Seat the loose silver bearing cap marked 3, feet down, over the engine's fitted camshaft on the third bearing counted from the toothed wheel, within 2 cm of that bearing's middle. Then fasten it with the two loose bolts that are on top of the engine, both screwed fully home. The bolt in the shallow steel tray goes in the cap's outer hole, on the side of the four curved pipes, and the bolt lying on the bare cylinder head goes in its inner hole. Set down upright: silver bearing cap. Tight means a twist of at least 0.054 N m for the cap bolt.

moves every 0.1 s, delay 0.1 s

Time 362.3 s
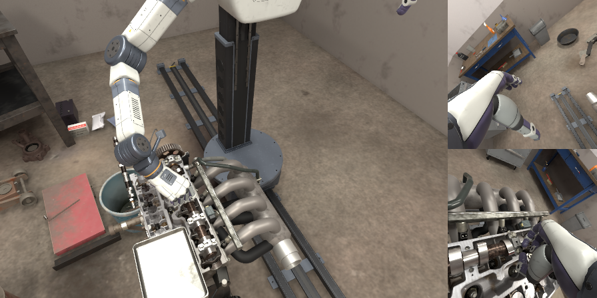C547 R468683368500600500593500462003t515535606i518560608m507545565r490542558l478542553e428609449 L594553376500600500457500590096t515512623i521394624m504394625r487393622l472396602e625554450

Rt503504501i501495500
R501501502t502501501
Rt501499499i501494499m500500503
R501502502500502500500i501493499
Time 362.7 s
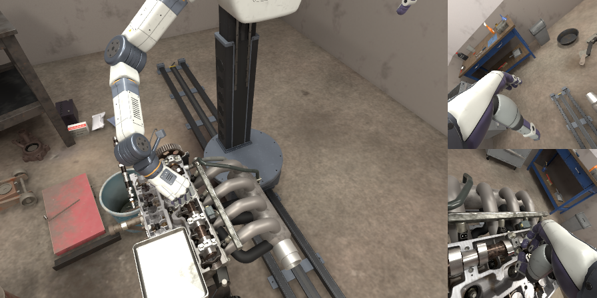C547 R468683368500600500593500462002t517535607i518559609m506543574r490540566l478539560e428609449 L594553376500600500457500590096t515512623i521394624m504394625r487393622l472396602e625554450

R500502502500517500500
R499502503500535500500i501493498e495510530
R499502504500546500500t501503499i500498498m500500499r500500499e507525543
R499502503500549500500t501506498i500497498m500500498r500500498l500501498e520533544
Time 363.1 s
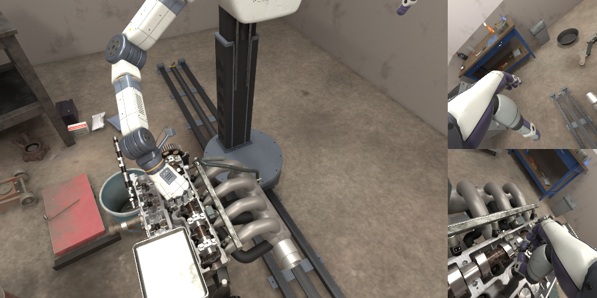C547 R468683368500600500570500429000t517534606i519554608m506543574r490540566l478539560e428614459 L594553376500600500457500590096t515512623i521394624m504394625r487393622l472396602e625554450

R499502502500549501500m500500497r500500497l501500497
R499501501499550501500i501494497m500500497r500500497l501500497e548541536
R499501501499552501500t501505498m500500497r500500497l501501497
R500501502499555500500t501506498i501493496m500500497r500500497l501500498e573539520
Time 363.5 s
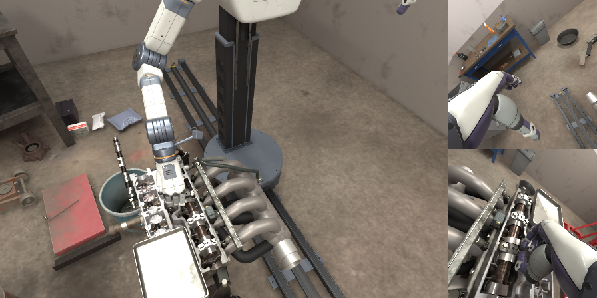C547 R468683369500600501508501400000t517535606i519555608m506543571r490540562l479539556e446629473 L594553376500600500457500590096t515512623i521394624m504394625r487393622l472396602e625554450

R500501502499550501500t501507497i502492495m500500497r500500497l500500498
R501501501499530501500m500500497r500500497l500500498
hold
Rt504507497m500500497r500501498l500501498
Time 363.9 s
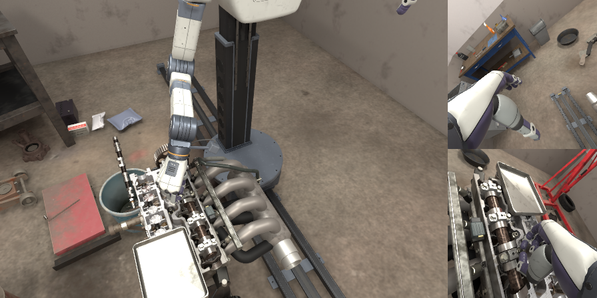C547 R467683369500600500463500407000t514536606i520556608m506543567r490540559l479540554e464637474 L594553376500600500457500590096t515512623i521394624m504394625r487393622l472396602e625554450

hold
Rt503505498i500494497
Rt501501499i500499499m500500501r500499501l500500501
R501501500500494500500t500498500i500501500m500500502l500499501
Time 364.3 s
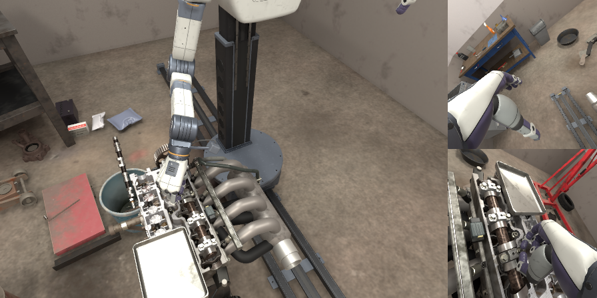C547 R467683369500600500463500407000t514536606i519556608m506543565r490541558l478540552e464637474 L594553376500600500457500590096t515512623i521394624m504394625r487393622l472396602e625554450

R501501499500474500500t500496502i500503500e458486499
R500500498499456500500t500495502i500503500
R500500499499450499500t501497501
R500499498499451499500
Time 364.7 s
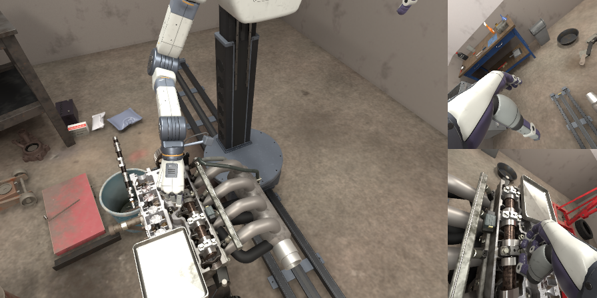C547 R468684369499600501514501401004t514532607i519559608m506543567r490540559l478539553e442627471 L594553376500600500457500590096t515512623i521394624m504394625r487393622l472396602e625554450

R500499498500453499500t501502499i500503500m500500502r500500501l501500501e447453466
R500499498500456499500
R500499499500456499500m500500501
R500499498499454499500l500500501
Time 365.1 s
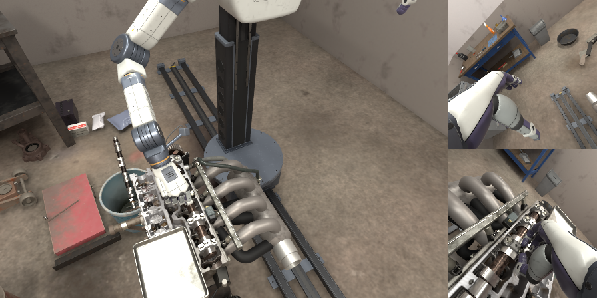C547 R468683369499600501572502430003t515534606i519562608m506543569r490540560l479539554e425611457 L594553376500600500457500590096t515512623i521394624m504394625r487393622l472396602e625554450

R501498498499459498500
R501498499500475498500i500499500
R501499500500490499500i500499500
R500500501i500498500
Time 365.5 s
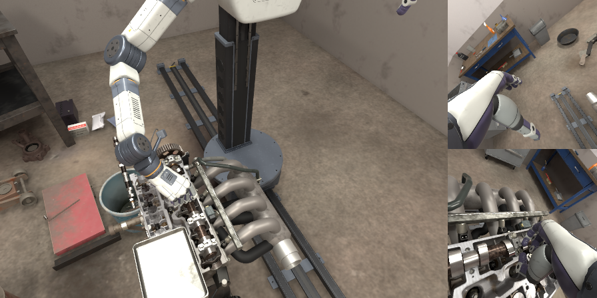C547 R469683368500600500593500462004t515534606i519563608m506543568r490540560l478539555e427609449 L594553376500600500457500590096t515512623i521394624m504394625r487393622l472396602e625554450

hold
Rt503503501i499499499m500500506r500500506l500500505
R500501501500501500500
Rt502500501i499498499
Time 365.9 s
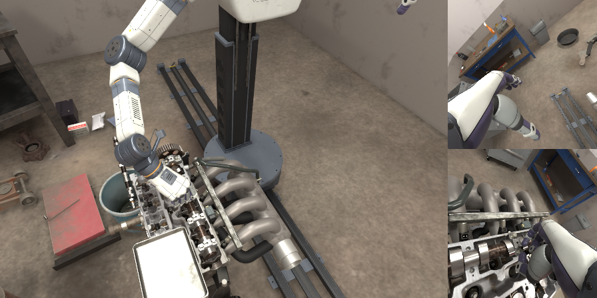C547 R468683368501600500593500462003t516535606i518563608m506543573r490540565l478539559e427609449 L594553376500600500457500590096t515512623i521394624m504394625r487393622l472396602e625554450

Rt501500499i500496498m500500501r500501501l501500500
R501501500500507501500t501502498i501494498m500500498r500501498l501500498
R500501500500524501500m500500497r500500497e493502518
R500500501500540500500t501504498m500500497r500500497l500500497e501517536
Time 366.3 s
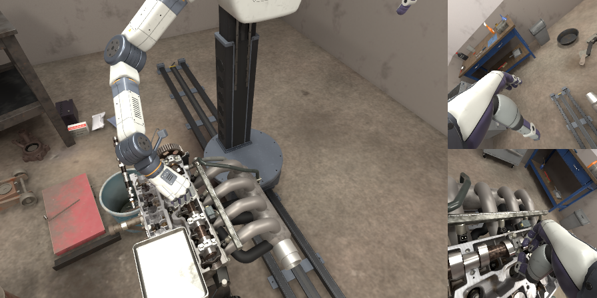C547 R468683368499600500586501449002t517534605i518560607m506543572r490540564l479539558e426609452 L594553376500600500457500590096t515512623i521394624m504394625r487393622l472396602e625554450

R500500502500547499500i501498499m500500497r500500497e513529543
R500500502499549500500t501503499i500498499m500500497l500500498e524534542
R500500500499550501500t501503499i500498499r500501498l500501498
R500499499499551501500t501503499i500497499m500501498e555543533
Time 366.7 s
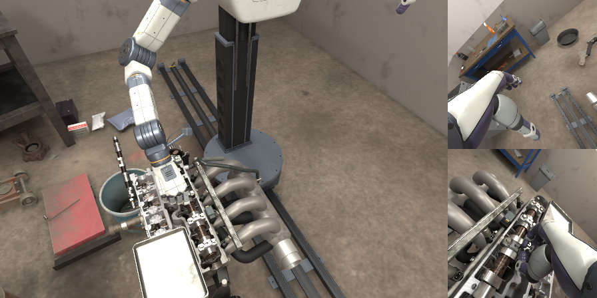C547 R468683369500600501536501407000t517536605i518558607m506543568r490540561l479540555e435622468 L594553376500600500457500590096t515512623i521394624m504394625r487393622l472396602e625554450

R500499499499553500500t502504499i501496499m500501498r500501498l500501498
R500500500499554501500t502506498i501496498m500501498r499501498e573535513
R500500500500542501500t502507498i501495498m500500497r499501498l500501498
R501500499500521501500i501494497m500500497r500501498
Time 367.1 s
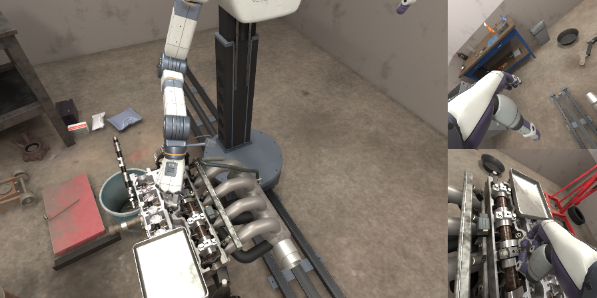C547 R467683370501600500467501405000t515536605i519557607m507544566r490542559l478541553e461636475 L594553376500600500457500590096t515512623i521394624m504394625r487393622l472396602e625554450

Rm500501498r500501498l500501498
Rt504507497m500501498r500501498
hold
Rt502503499i500497499m500499500
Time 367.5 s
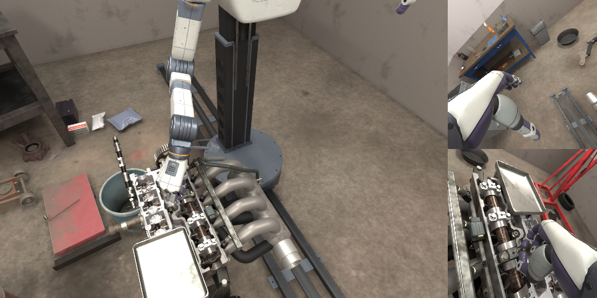C547 R467683370500600501463501407000t515536605i519557607m506545563r490543556l478542551e463637474 L594553376500600500457500590096t515512623i521394624m504394625r487393622l472396602e625554450

R501501498499500500500t500499500i500501500r500500501l500500501
R501501498499486500500t500498500i500502500
R501501498500465500500
R500500498500452500500
R500500498500450499500
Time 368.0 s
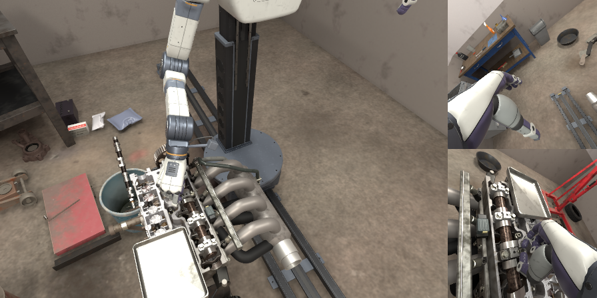C547 R468683369499600501503501400002t515535605i519559607m507544564r490543558l478542552e447630473 L594553376500600500457500590096t515512623i521394624m504394625r487393622l472396602e625554450

R500500498500451499500
R500499498500453499500
R500499498499456499500
R500499498500456499500
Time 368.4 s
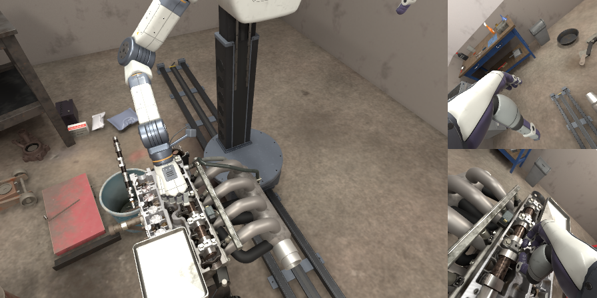C547 R468684369499600501559501419002t515534606i519559607m507544564r490543558l478542552e426612459 L594553376500600500457500590096t515512623i521394624m504394625r487393622l472396602e625554450

R500499499500454499500
R501498499500465498500
R502499500500482498500
R501500502i500498499
